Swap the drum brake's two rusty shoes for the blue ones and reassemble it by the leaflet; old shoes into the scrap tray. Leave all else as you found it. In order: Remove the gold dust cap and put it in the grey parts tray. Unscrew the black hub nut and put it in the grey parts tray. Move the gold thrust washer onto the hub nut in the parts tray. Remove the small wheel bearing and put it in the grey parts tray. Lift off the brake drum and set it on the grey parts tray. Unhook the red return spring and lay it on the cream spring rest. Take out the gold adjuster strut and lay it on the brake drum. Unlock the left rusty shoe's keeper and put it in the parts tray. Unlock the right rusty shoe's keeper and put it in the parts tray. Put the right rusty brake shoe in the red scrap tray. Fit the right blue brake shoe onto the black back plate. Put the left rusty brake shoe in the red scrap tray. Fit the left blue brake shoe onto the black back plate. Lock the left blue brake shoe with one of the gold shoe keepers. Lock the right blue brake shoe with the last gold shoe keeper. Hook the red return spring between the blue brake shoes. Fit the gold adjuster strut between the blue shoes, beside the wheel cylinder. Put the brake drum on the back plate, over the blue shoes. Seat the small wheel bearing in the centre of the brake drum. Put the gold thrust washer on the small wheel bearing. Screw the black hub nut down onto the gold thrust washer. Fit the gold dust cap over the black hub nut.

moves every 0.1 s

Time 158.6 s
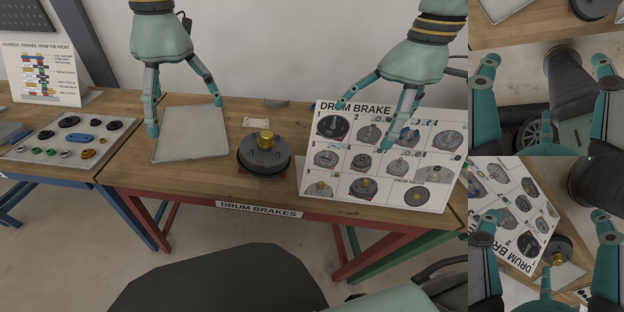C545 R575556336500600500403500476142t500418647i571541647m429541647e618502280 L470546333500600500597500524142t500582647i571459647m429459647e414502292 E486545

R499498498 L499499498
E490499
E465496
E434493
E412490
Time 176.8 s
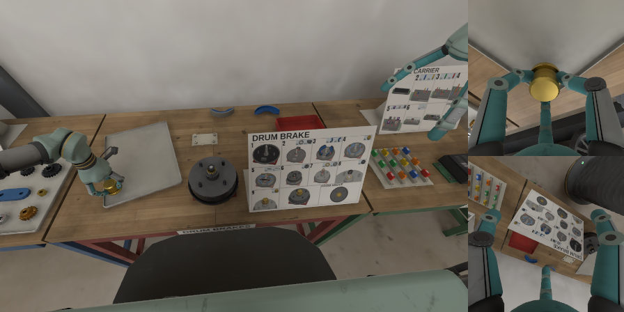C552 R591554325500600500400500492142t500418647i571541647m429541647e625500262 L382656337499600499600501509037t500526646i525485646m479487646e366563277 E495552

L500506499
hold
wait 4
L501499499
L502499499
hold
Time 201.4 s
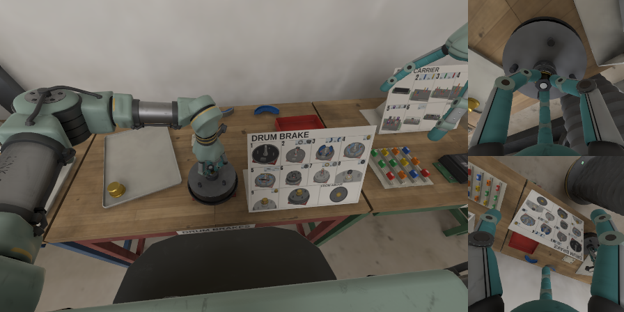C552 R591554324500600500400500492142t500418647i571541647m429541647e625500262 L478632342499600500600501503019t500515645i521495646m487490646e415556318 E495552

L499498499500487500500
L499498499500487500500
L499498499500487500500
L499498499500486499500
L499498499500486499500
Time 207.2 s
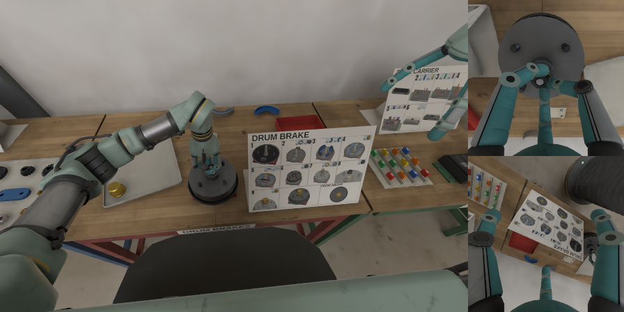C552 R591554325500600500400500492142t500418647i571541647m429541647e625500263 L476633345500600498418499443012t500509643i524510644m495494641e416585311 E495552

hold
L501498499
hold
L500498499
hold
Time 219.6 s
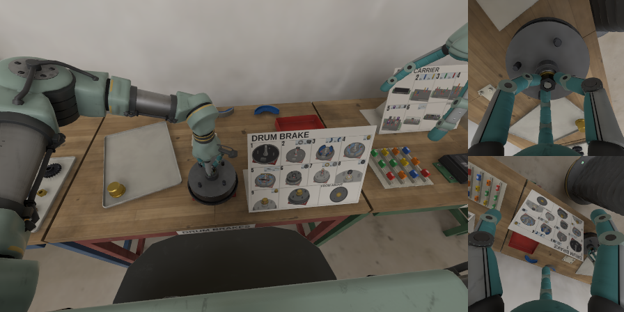C552 R591554324500600500400500492142t500418647i571541647m429541647e625500262 L478632343501600500509500400021t500523646i514491646m486491646e417544318 E495552

L499498498500470500500
L499498499500461500500
L499498498500458500500t500492497i489505495m509508495
L499498498500458500500
L499498499500458500500
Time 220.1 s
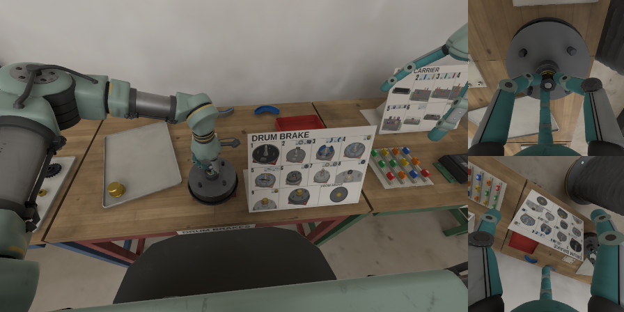C552 R591554324500600500400500492142t500418647i571541647m429541647e625500262 L477632343501600500554499416021t500522646i514493646m486490646e416546318 E495552

L500498499500457500500i489503495m509509495
L500498499501457500500
L500498499501457500500
L499498498500458499500
L499498498500457499500
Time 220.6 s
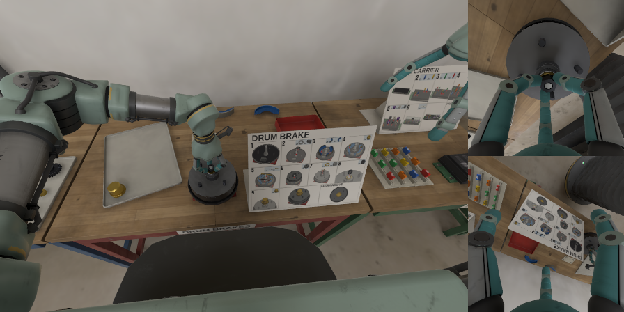C552 R591554324500600500400500492142t500418647i571541647m429541647e625500262 L477632343501600501596500472020t500522646i512492646m485490647e415549318 E495552

L499499499500461500500
L500499499500473500500
hold
Li492504496m509510494
hold
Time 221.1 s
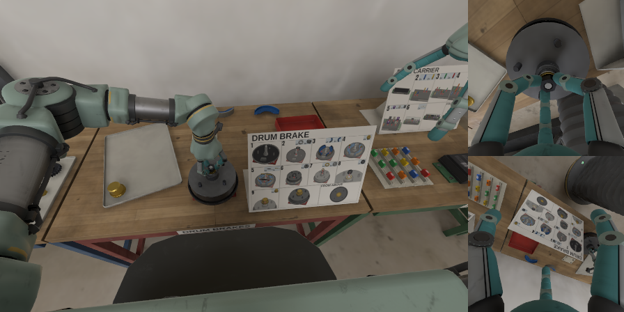C552 R591554324500600500400500492142t500418647i571541647m429541647e625500262 L477632343500600501600500509020t500521646i512491646m485490647e414552318 E495552

hold
L499499499500500500500
L499498499
hold
L500497499
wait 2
L499499499
hold
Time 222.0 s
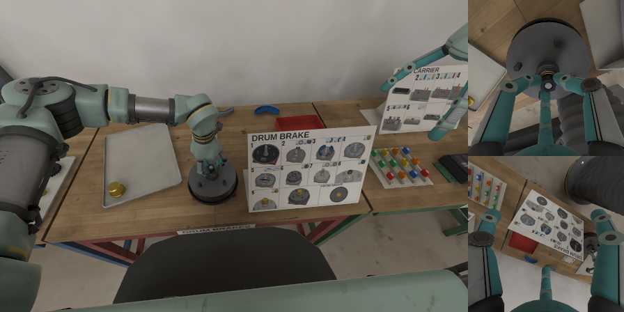C552 R591554324500600500400500492142t500418647i571541647m429541647e625500262 L477632343500600500600500509020t500522646i512492646m485490646e414551318 E495552

hold
Li493504497
hold
hold
Li493503497m510510493
hold
hold
Li492506495m510507495
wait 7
Lt500496499i496503498m505504498
Lt500499500i499500500m501500500
Lt500501500i501499500m499499500
Lt500503500i502499500m498499500
Li503499499m498499499
Li502499500
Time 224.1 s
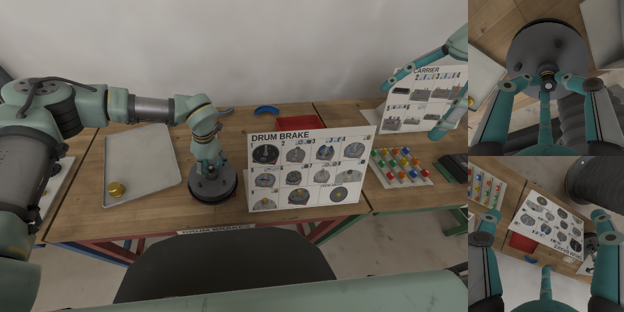C552 R591554324500600500400500492142t500418647i571541647m429541647e625500262 L477632343500600500600500509026t500525647i514490645m483488646e414551318 E495552

Lt500499500
Li505498501m497500501
Lt500499500i506498501
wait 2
Lm499500500
Li501500500
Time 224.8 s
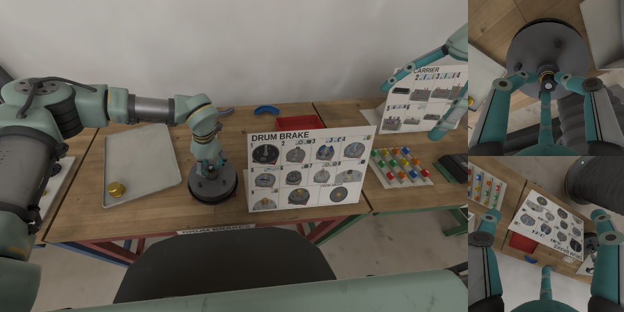C552 R591554324500600500400500492142t500418647i571541647m429541647e625500262 L477632343500600500600500509031t500524647i520488647m480488647e414551318 E495552

hold
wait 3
L502499497500505500500t500505500i504497500m496498500
L503500495500513500500
L503500496500531500500
L501499497501550500500i502499500m498499500
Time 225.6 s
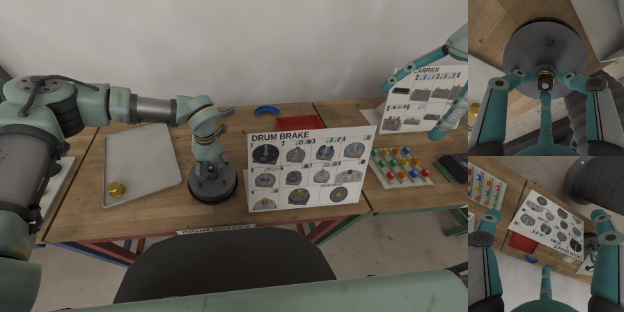C552 R591554324500600500400500492142t500418647i571541647m429541647e625500262 L478633342500600500599500486041t500529647i524485647m476486647e415551318 E495552

L499498498501563500500
L499498499501567500500
L499499499500568500500
L499499499500568501500
L499499499500569501500
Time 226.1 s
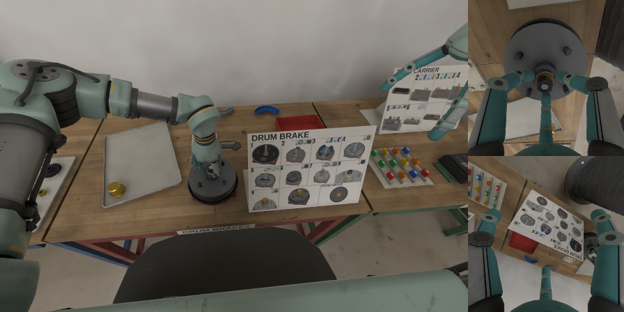C552 R591554324500600500400500492142t500418647i571541647m429541647e625500262 L478633342500600501540500408042t500529647i525485647m475486647e417545319 E495552

L499498499500565500500
L499499499500545500500
L498499499500523500500
hold
hold
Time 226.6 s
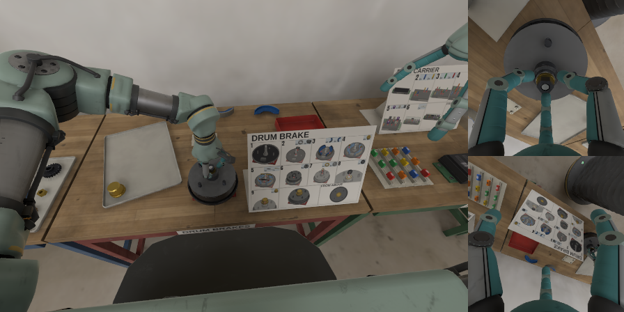C552 R591554324500600500400500492142t500418647i571541647m429541647e625500262 L478633342500600500490500401042t500529647i525485647m475486647e419542319 E495552

hold
Lt500496500i496503500m504502500
Lt500495500i495503500m505503500
Lt500495500m505503500
Lt500495500i495503500m505503500
Lt500495500i495503500m505503500
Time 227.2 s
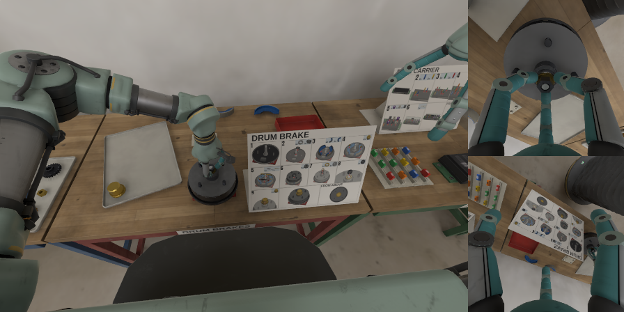C552 R591554324500600500400500492142t500418647i571541647m429541647e625500262 L478632342500600500490500401028t500522647i519489647m481489647e419542319 E495552

Lt500495500i495503500m505503500
Lt500495500i495503500m505503500
Lt500495500i499500499m501500499
Lt500497498i494503497m506503497
Lt500495497i491505495m509505495
Lt500495497i490506496m510506496
Lt500494498m510506496
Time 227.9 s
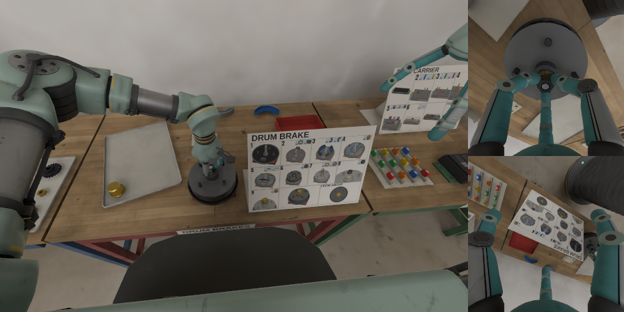C552 R591554324500600500400500492142t500418647i571541647m429541647e625500262 L478632342500600500490501401020t500517646i516491646m484491647e419541319 E495552

Lt500493497i489505496m511506495
Lt500492497i488506495m512507495
Lt500491496i487506494m513507494
Lt500490495i486507493m514508493
L499500498500496500500t500489495i485507492m515508492
L499500498500478500500i484508492m516509492
L499500498500456500500t500488494i483508491m517509491
L499499498500441499500t500487494i481508490m517511490
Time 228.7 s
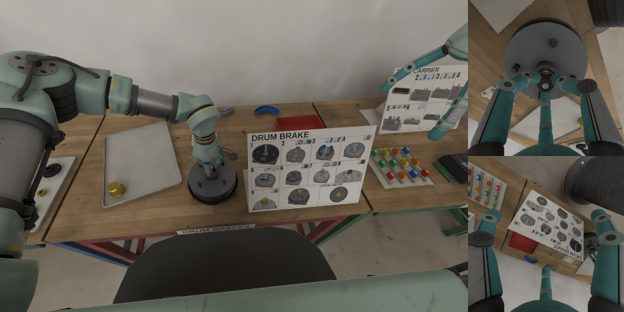C552 R591554324500600500400500492142t500418647i571541647m429541647e625500262 L478632342500600501512501401019t500517646i516493647m486491647e418542319 E495552

L499499498500435499500t500486493i480508489m518512489
L499499498499434499500i479508488m518513488
L499499498499434499500t500485492i477509487m519514487
L499499498499433499500
L500499498500433499500e495519498
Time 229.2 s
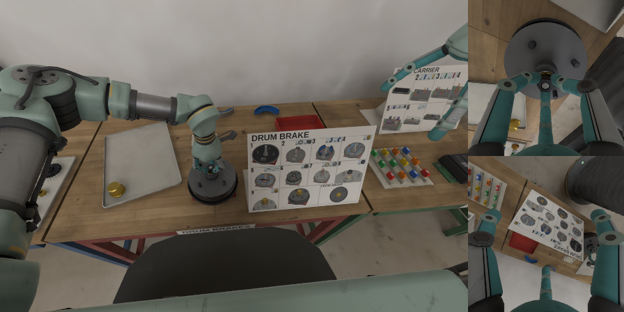C552 R591554324500600500400500492142t500418647i571541647m429541647e625500262 L478632342500600501590500456018t500517646i516492647m486490647e416547318 E495552

L500499498500433499500
L499499498500434499500
L499499498499434499500
L499499498499434499500
L499499497500434499500i477508487m518515488
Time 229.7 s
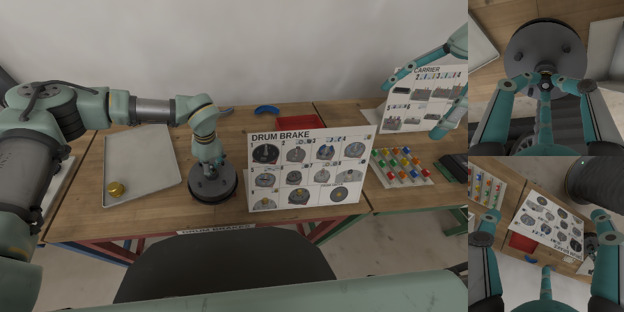C552 R591554324500600500400500492142t500418647i571541647m429541647e625500262 L478632342500600501585500553018t500517646i516493647m486491647e414554317 E495552

L499499497500434499500
L499499497500434499500
L499498497499434499500
L499498497500434499500
L499498498500434500500
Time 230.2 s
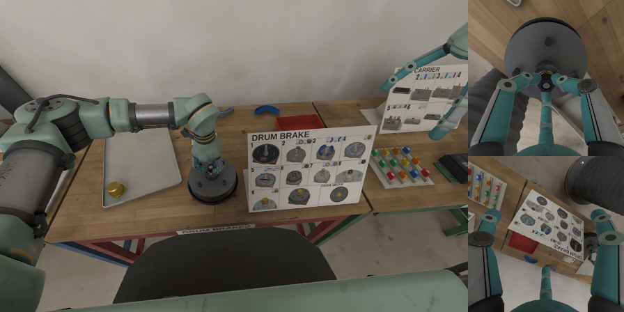C552 R591554324500600500400500492142t500418647i571541647m429541647e625500262 L478632342501600500501500600018t500518646i515492646m485493647e413561316 E495552

L500499498500434500500i478507489
L500499498500434500500
L500499498500434499500t500483491i480508488m520512487
L500498498500434499500
L500498498500434499500
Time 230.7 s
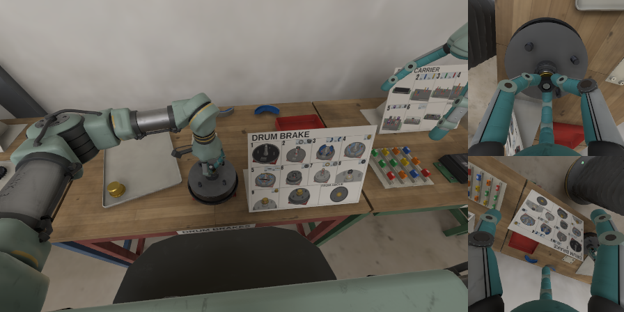C552 R591554324500600500400500492142t500418647i571541647m429541647e625500262 L478632342501600501416500554018t500517646i514491646m484493647e412569314 E495552

L500498498500434500500t500484492i481510489m521511487
L500498498500434500500
L500498498499437500500e505514497
L500498498499456500500e504508498
L499498498500478500500
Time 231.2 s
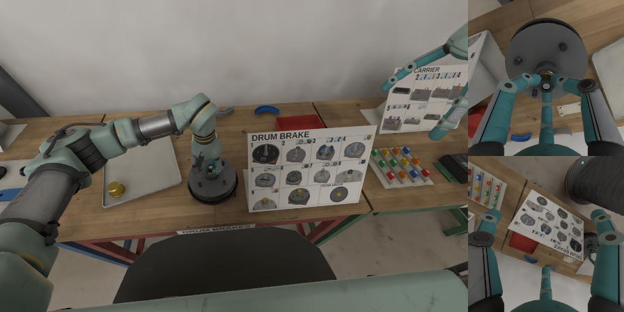C552 R591554324500600500400500492142t500418647i571541647m429541647e625500262 L478632342501600500407501464018t500517646i514491646m484493647e413577313 E495552

Li482511489m522511487
L499498498500499500500
hold
Lt500488494i486509492m517509491
Lt500496498i495503497m506503497
Lt500501500i501500500m499500500
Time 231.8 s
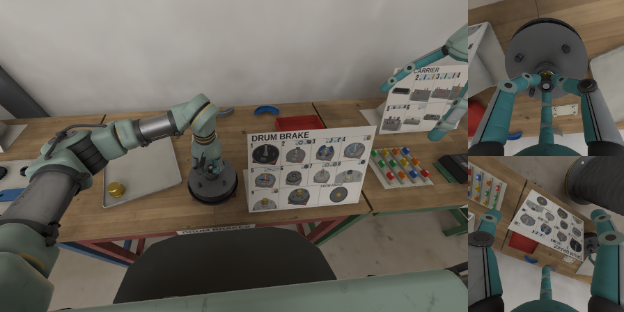C552 R591554324500600500400500492142t500418647i571541647m429541647e625500262 L478632342501600501409501459018t500517646i514491646m484492647e413577312 E495552

Lt500502500i502499500m498499500
Lt500503500i503498500m497498500
Lt500504500i504498500m497498500
Lt500508500i508496500m493495499
hold
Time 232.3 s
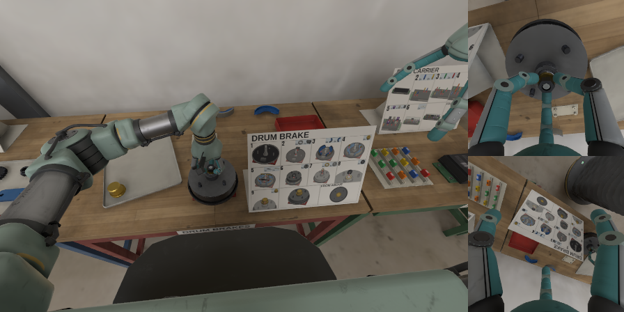C552 R591554324500600500400500492142t500418647i571541647m429541647e625500262 L478632342500600500409501459030t500523646i519488647m479490647e413577313 E495552

Li505498500m496496499
Lm499498500
L499499499
Lt500501500
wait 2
L500499499500522500500
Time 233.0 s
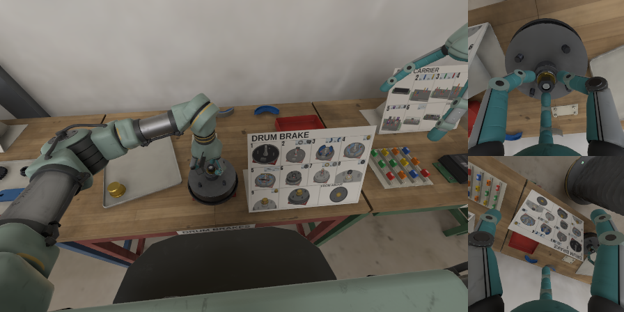C552 R591554324500600500400500492142t500418647i571541647m429541647e625500262 L478632342500600500408501460040t500528646i524486647m476486646e413577313 E495552

L500499499500545500500
L499499499501561500500
L498499499501565500500
L498499498501565500500
L499498498500566500500
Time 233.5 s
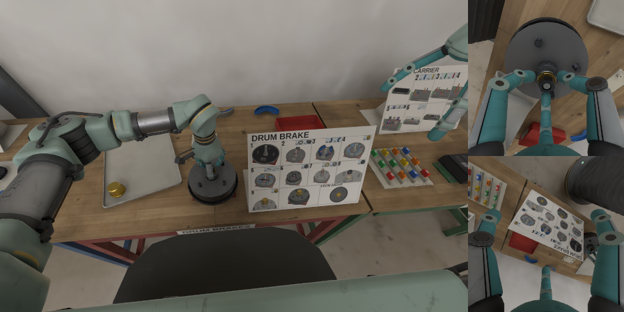C552 R591554324500600500400500492142t500418647i571541647m429541647e625500262 L478632342501600501412500548040t500528646i524486647m476486646e412570315 E495552

L499498498500566501500
L499498499501566501500
L499499500501566500500
L499499499500566500500
L499499499500566500500
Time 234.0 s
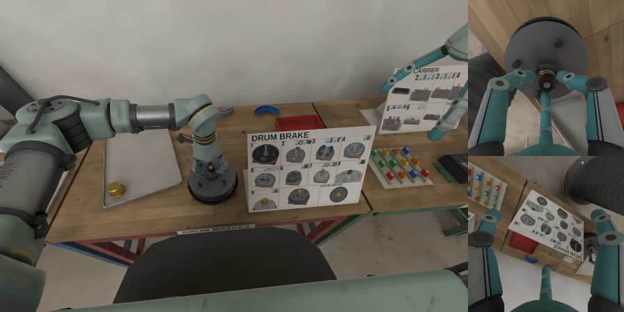C552 R591554324500600500400500492142t500418647i571541647m429541647e625500262 L478632342500600501494499600040t500528646i524486647m476486646e413561316 E495552

L499498499500565500500
L499498499501565500500
L499498499501566500500
L499498498501566500500
L499499498500566501500
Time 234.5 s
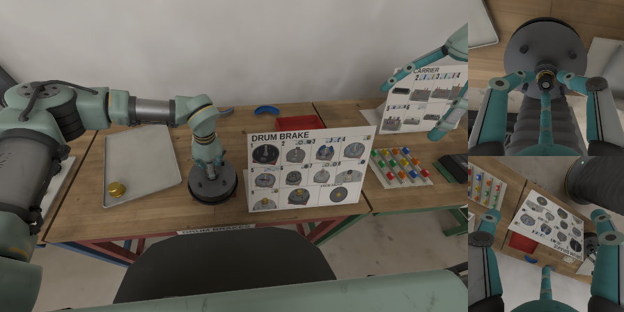C552 R591554324500600500400500492142t500418647i571541647m429541647e625500262 L478632342501600501581499559040t500528646i524486647m476486646e414553318 E495552

L499499498500566501500
L499499499500566500500
L499499499500566500500
L499499499501566500500
L499498498501566500500
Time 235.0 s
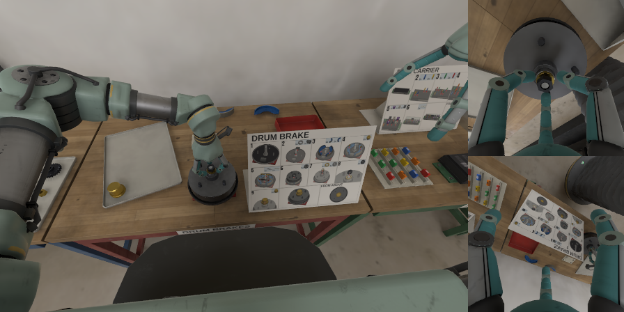C552 R591554324500600500400500492142t500418647i571541647m429541647e625500262 L478632342500600501593500463040t500528646i524486647m476486646e416547318 E495552

L499498498500566500500
L499498499500566500500
L499498499500566500500
L499499499501566500500
L499499499501562501500
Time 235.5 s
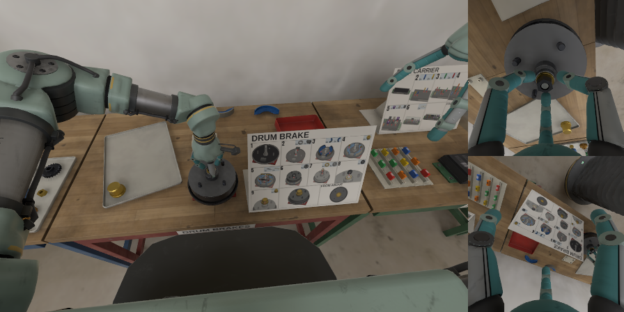C552 R591554324500600500400500492142t500418647i571541647m429541647e625500262 L478632342501600501518501402040t500528646i524486647m476486646e418541319 E495552

L499499499500543500500
L499499499500522500500
hold
hold
hold
Lt500496500i496503500m504502500
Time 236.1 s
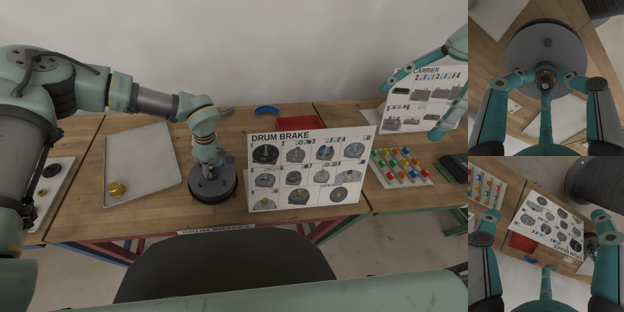C552 R591554324500600500400500492142t500418647i571541647m429541647e625500262 L478632342501600501490501401040t500528646i524486647m476486647e419540319 E495552

hold
Lt500496500i496503500m504503500
Lt500496500i495503500m504503500
Lt500496500i495502500m504503500
Lt500496500i495502500m504502500
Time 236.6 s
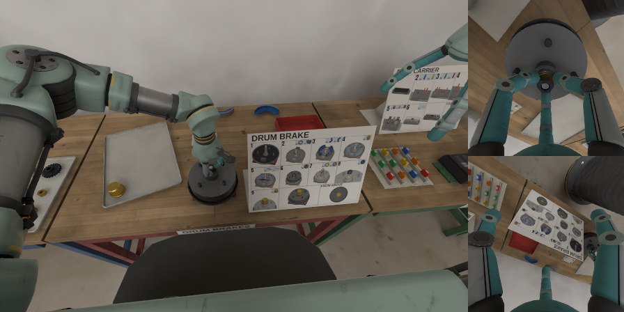C552 R591554324500600500400500492142t500418647i571541647m429541647e625500262 L478632342501600501490501401025t500521646i517490647m482490647e419540319 E495552

Lt500496501i495503500m504502500
Lt500496501i499500500m501500500
Lt500495500i500500499
L499499498t500498499i497501499m502501499
Lt500494497i489507495m510506496
Lt500488494i482511490m517510491
Lt500484492i477514486m522513487
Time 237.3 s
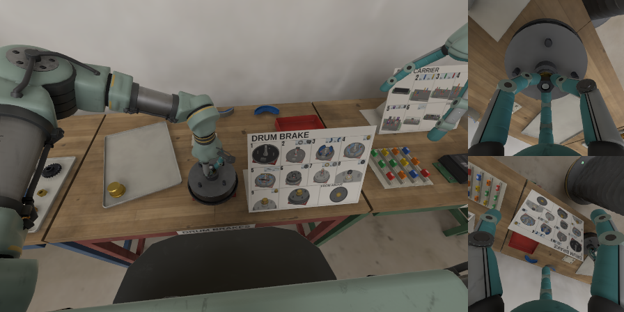C552 R591554324500600500400500492142t500418647i571541647m429541647e625500262 L478632342501600501490501401019t500516646i515491647m484491647e419540319 E495552

Li478513487
Li478512487m521511488
Lm521511487
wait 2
L499498498500478500500
L499498498500455500500
L499498498500439500500
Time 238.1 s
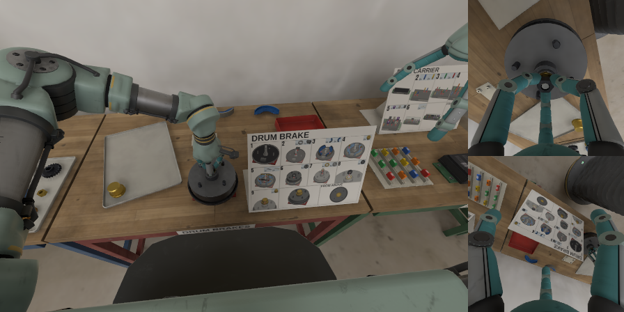C552 R591554324500600500400500492142t500418647i571541647m429541647e625500262 L478632342500600501522501402018t500516646i515492647m484490646e419541318 E495552

L499498498500435500500
L499498498499434499500
L499498498500434499500e494515499
L499498498500434499500e494517499
L499499498500434500500
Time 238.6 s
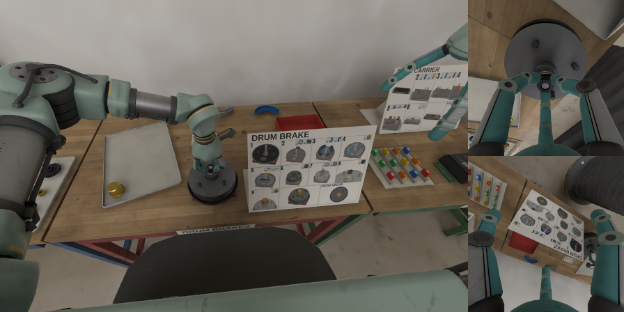C552 R591554324500600500400500492142t500418647i571541647m429541647e625500262 L478632342501600501594500466018t500516646i516492647m485490646e416545318 E495552

L499499497499434499500i476510486m519513488
L499499497499434499500
L499499497499434499500
L499499496499434500500
L499498496499433500500
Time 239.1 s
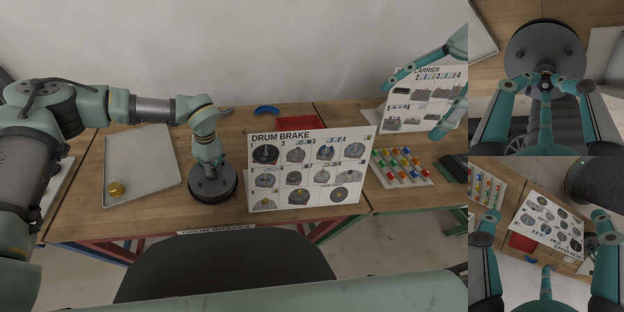C552 R591554324500600500400500492142t500418647i571541647m429541647e625500261 L478632342500600501579499561018t500516646i516492647m485491646e414552317 E495552

L499498496500433500500
L499498497500434499500
L499498497500434499500
L499499497499434499500
L499498497499434499500i476508486
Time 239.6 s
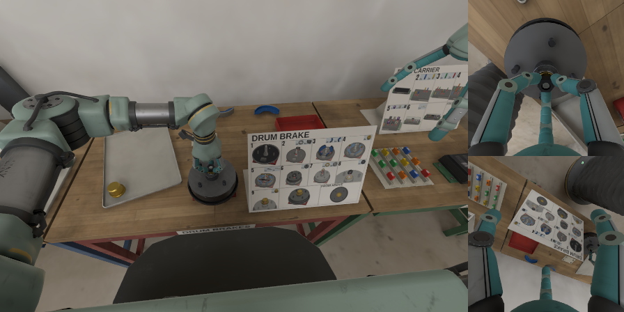C552 R591554324500600500400500492142t500418647i571541647m429541647e625500262 L478632342500600501490499600018t500517647i515492647m485492646e413559316 E495552

L499498497499434499500
L500498497500434499500
L500498497500434500500
L500498498500434500500
L500498498499434499500
